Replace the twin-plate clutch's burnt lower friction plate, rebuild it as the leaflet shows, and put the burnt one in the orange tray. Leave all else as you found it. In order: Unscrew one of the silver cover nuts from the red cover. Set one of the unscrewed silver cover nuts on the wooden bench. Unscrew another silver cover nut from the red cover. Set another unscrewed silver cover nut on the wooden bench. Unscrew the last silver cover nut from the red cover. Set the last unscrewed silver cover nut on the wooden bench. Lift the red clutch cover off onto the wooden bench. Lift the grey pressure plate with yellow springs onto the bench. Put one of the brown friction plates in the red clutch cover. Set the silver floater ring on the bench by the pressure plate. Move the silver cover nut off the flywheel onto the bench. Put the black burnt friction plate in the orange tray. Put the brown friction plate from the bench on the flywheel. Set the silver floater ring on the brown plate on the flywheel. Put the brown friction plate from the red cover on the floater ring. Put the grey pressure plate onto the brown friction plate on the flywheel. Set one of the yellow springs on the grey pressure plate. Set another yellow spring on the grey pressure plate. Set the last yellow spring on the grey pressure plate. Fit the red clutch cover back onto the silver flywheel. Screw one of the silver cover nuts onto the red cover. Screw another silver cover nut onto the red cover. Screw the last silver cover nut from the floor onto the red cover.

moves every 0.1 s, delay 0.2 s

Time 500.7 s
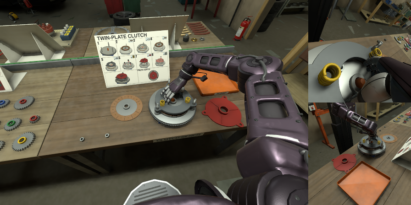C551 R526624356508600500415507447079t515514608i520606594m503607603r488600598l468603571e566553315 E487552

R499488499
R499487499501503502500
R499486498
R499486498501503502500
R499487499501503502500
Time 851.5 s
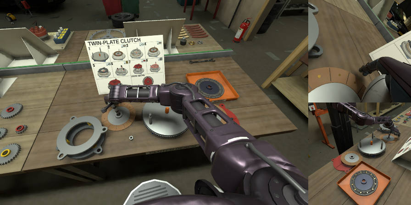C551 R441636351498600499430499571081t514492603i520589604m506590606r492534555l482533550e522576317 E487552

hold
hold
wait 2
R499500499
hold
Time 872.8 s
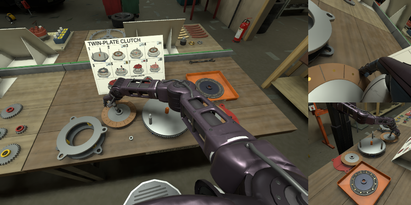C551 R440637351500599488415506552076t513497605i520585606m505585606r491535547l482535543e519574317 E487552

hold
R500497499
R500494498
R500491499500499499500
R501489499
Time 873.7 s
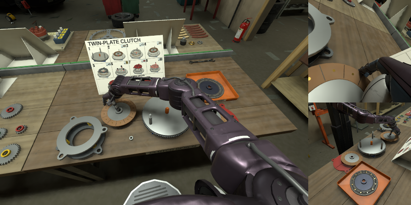C551 R440634351500599488415506552076t513497605i520585606m505585606r491535547l482535543e520572318 E487552

R502480498501499499500
R502479498
R504478498500499499500
R506479498501498499500
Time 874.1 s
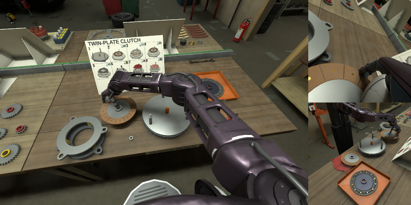C551 R441627351500599489414506551076t513497605i520585606m505584606r491536547l482535543e522569320 E487552

R510480499
R514481499501499499500e516487504
R518481499501499499500e519486504
R519482498e521488503
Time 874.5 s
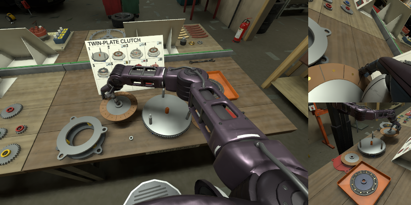C551 R444618350501600491413505549076t514497605i520585606m505584606r491536547l482535543e528563322 E487552

R520483498500499499500e521490502
R521484498501498498500e521490501
R521484499e522489500
R522485498501498499500e521490500
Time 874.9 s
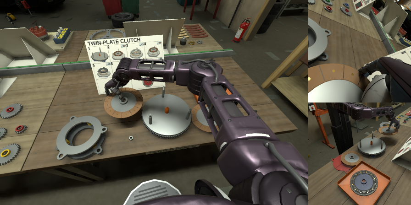C551 R451612350501600492413504548075t514497605i520585606m505584606r491536547l482535543e535560322 E487552

R523487498e522492499
R523489498500499499500t500524500e523494497
R524493497e524496496
R525496495500500498500e525497495
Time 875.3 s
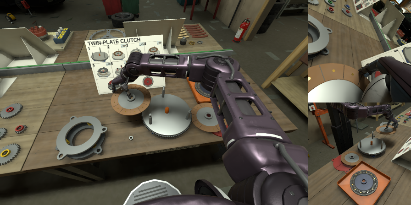C551 R462606350501600495411504546075t514497605i520585606m505584606r491536547l482535543e547556322 E487552

R526498495e526498494
R526498496500500499500e526497493
R526498496e524498493
R525497496e524498492
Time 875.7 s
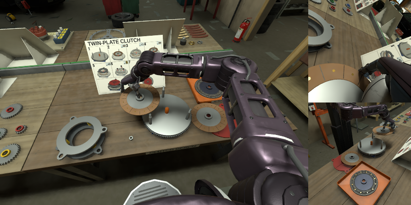C551 R472606349502600495411504546075t514497604i520585606m505584606r491536547l482535543e557555319 E487552

R524497496e521498492
R523496497e521497491
R522497497e520497491
R522498497t499524501e519497491
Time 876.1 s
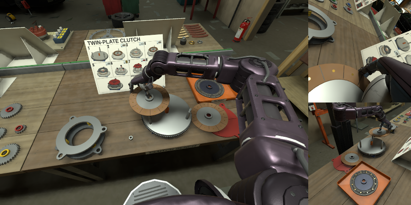C551 R482605348502600495411504546075t513497604i520585606m505584606r491536547l482535543e564555317 E487552

R521498497e518498491
R519498497e516498491
R518498496e515499491
R516498496e515498491
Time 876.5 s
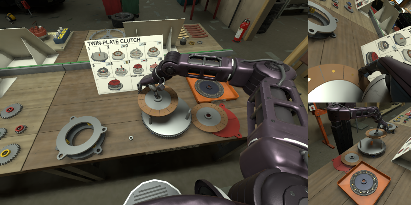C551 R492605347502600495411504546075t512497605i520584606m505584606r491536547l482535543e574554312 E487552

R515499497e513499492
R513500498e511498493
R510502498
R506505498
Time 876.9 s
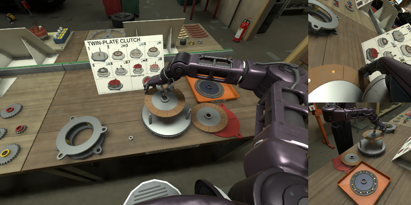C551 R499605346502600495411504546075t512497605i520584606m505584606r491536547l482535543e579554308 E487552

R503506498
R501506498
R500503498t502524500i499488502
hold
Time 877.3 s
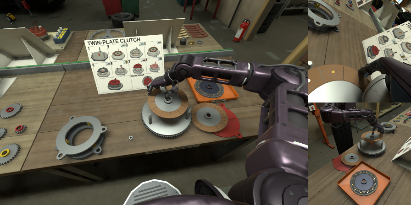C551 R502608346502600495411504546075t512497605i520584606m505584606r491536547l482535543e580555307 E487552

hold
hold
R499498499
hold
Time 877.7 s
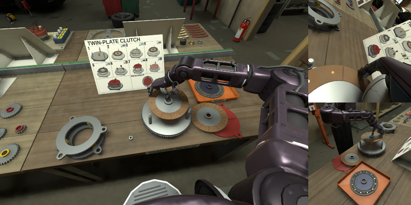C551 R502609346502600495411504546075t513496604i520583606m505584606r491536547l482535543e580555307 E487552

R499499499499500499500
R499499499498500500500
R499500499496500501500
R498500499495500501500
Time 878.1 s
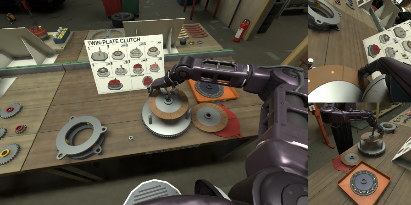C551 R502609346502600495411504546075t513496604i520583606m505584606r491536547l482535543e580555307 E487552

R498501500496500500500
R499502499497500500500
R499504498
R499506498
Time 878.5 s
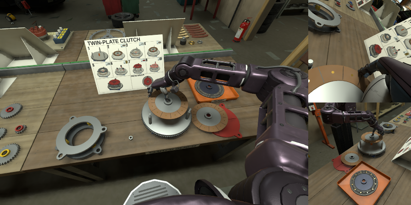C551 R501610346500599489411505546075t513496604i520583606m505584606r491536547l482535543e579556308 E487552

R499508498
R500508499
R500507499
R499506499
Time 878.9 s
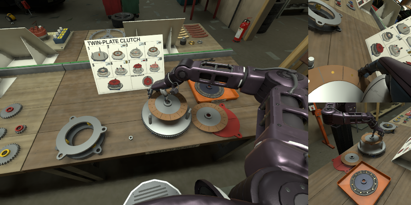C551 R501614346499599488411505546075t513496604i520583606m505584606r491536547l482535543e579558308 E487552

R499505498
R499503499
R500501499
R500500499
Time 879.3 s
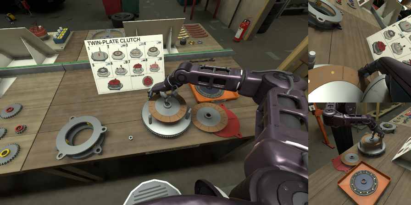C551 R501617346499599488411505546075t513496604i520583606m505584606r491536547l482535543e579560308 E487552

hold
hold
hold
hold
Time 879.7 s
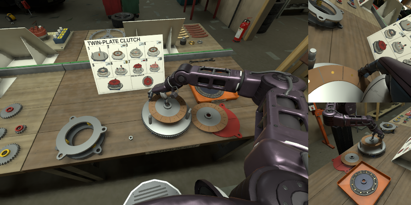C551 R502618346499599488411505546075t513496604i520583606m505584606r491536547l482535543e579560308 E487552

hold
R498497498t502525501i498490502
hold
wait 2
R500500500499500498500
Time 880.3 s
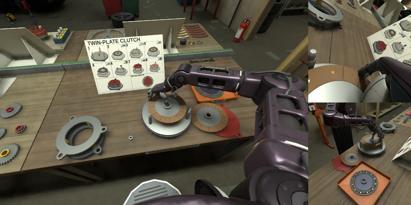C551 R501618346499599488411505546075t513496604i520583606m505584606r491536547l482535543e578560308 E487552

R500502500498501497500
R499503500
R498503499499500498500
R499503498
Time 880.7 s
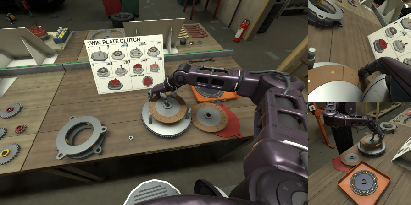C551 R502619346501599487412507546075t513496604i520583606m505584606r491536547l482535543e578560308 E487552

R499503498
hold
R499500499
hold
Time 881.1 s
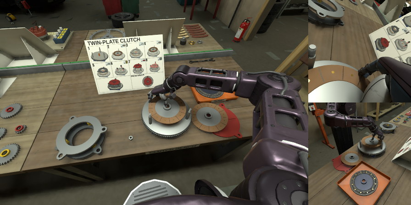C551 R501621346502599486412508546075t513496604i520584606m505584606r491536547l482535543e577561309 E487552

hold
R500500498t501519501i499492502m500491500
Rt500506501i500498501m500497500
Rt500499500i500501500m500501500
Rt500497500i500501500m500503500
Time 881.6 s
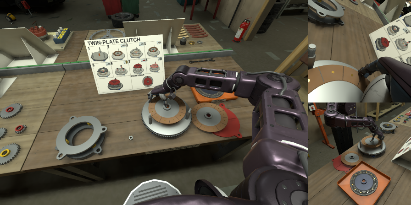C551 R501621346502599486412508546075t513496604i520584606m505584606r491536547l482535543e577561309 E487552

Rt500495499m500505500
hold
hold
hold
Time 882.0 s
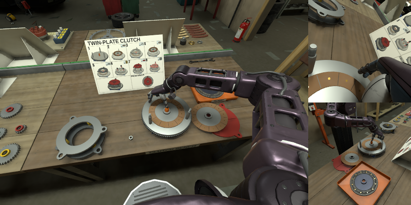C551 R502621346502599486412509546080t513493604i520585606m505587606r491536547l482535543e577561309 E487552

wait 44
R499499499
R499497499
R499494499
R499490499t500498500i500502499r500499504l500500502
R499487499i500503499m500501500r500499503l500499503
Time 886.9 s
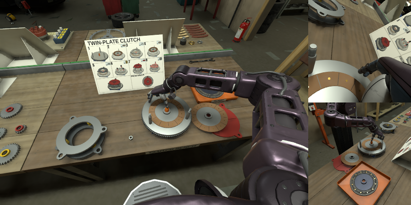C551 R501620346502599486412509546081t513491603i520585606m505589606r491536547l482535543e577561309 E487552

R499484500t500499500i500504499r500498505l501498505
R499482500r500500503l500499503e502489500
R499488499r500501503l500500503
Rr500500502l500500502
